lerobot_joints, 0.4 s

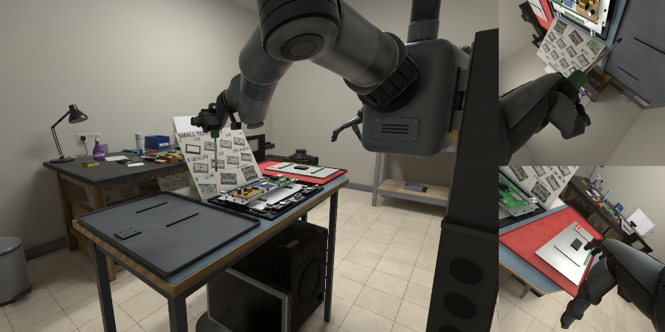R joints 79 120 -103 114 109 -29 -13, 469 -515 183, 0 0 -100, 98 21 0, 96, tips 17 -26 116, 31 121 114, 6 122 115, -20 122 111. L joints -49 100 30 137 6 -38 -6, 536 359 316, 77 60 -21, -50 78 38, 0, tips 23 -36 94, 25 -45 66, 6 -44 66, -13 -38 59. Torso joints 728. Base. Camera -163 804 370, 70 -68 -22, -70 -72 -1
{"right_j1.pos": 79.5, "right_j2.pos": 119.9, "right_j3.pos": -102.6, "right_j4.pos": 114.3, "right_j5.pos": 109.4, "right_j6.pos": -28.9, "right_j7.pos": -12.7, "right_grip.pos": 100, "right_thumb_x.pos": 16.5, "right_thumb_y.pos": -26.4, "right_thumb_z.pos": 115.9, "right_index_x.pos": 30.7, "right_index_y.pos": 120.8, "right_index_z.pos": 113.8, "right_middle_x.pos": 5.6, "right_middle_y.pos": 122.3, "right_middle_z.pos": 115.0, "right_ring_x.pos": -19.5, "right_ring_y.pos": 121.9, "right_ring_z.pos": 111.3, "left_j1.pos": -49.1, "left_j2.pos": 100.0, "left_j3.pos": 29.7, "left_j4.pos": 136.8, "left_j5.pos": 6.4, "left_j6.pos": -37.8, "left_j7.pos": -6.2, "left_grip.pos": 0, "left_thumb_x.pos": 22.8, "left_thumb_y.pos": -35.6, "left_thumb_z.pos": 93.6, "left_index_x.pos": 24.9, "left_index_y.pos": -44.6, "left_index_z.pos": 66.5, "left_middle_x.pos": 5.6, "left_middle_y.pos": -44.3, "left_middle_z.pos": 66.5, "left_ring_x.pos": -13.1, "left_ring_y.pos": -38.3, "left_ring_z.pos": 59.2, "t1.pos": 727.6, "forward.pos": 0.0, "left.pos": 0.0, "turn_left.pos": 0.0}

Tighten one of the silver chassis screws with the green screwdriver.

{"right_j1.pos": 79.5, "right_j2.pos": 119.9, "right_j3.pos": -102.6, "right_j4.pos": 114.2, "right_j5.pos": 109.4, "right_j6.pos": -28.8, "right_j7.pos": -12.7, "right_grip.pos": 100, "right_thumb_x.pos": 16.3, "right_thumb_y.pos": -29.8, "right_thumb_z.pos": 114.1, "right_index_x.pos": 30.3, "right_index_y.pos": 120.5, "right_index_z.pos": 114.4, "right_middle_x.pos": 5.6, "right_middle_y.pos": 122.3, "right_middle_z.pos": 115.1, "right_ring_x.pos": -20.0, "right_ring_y.pos": 121.7, "right_ring_z.pos": 111.3, "left_j1.pos": -56.9, "left_j2.pos": 93.3, "left_j3.pos": 37.1, "left_j4.pos": 134.1, "left_j5.pos": 14.3, "left_j6.pos": -15.5, "left_j7.pos": -25.2, "left_grip.pos": 0, "left_thumb_x.pos": 22.7, "left_thumb_y.pos": -36.1, "left_thumb_z.pos": 93.7, "left_index_x.pos": 24.8, "left_index_y.pos": -45.1, "left_index_z.pos": 63.9, "left_middle_x.pos": 5.6, "left_middle_y.pos": -35.9, "left_middle_z.pos": 63.5, "left_ring_x.pos": -13.1, "left_ring_y.pos": -34.7, "left_ring_z.pos": 60.7, "t1.pos": 727.7, "forward.pos": 0.0, "left.pos": 0.0, "turn_left.pos": 0.0}
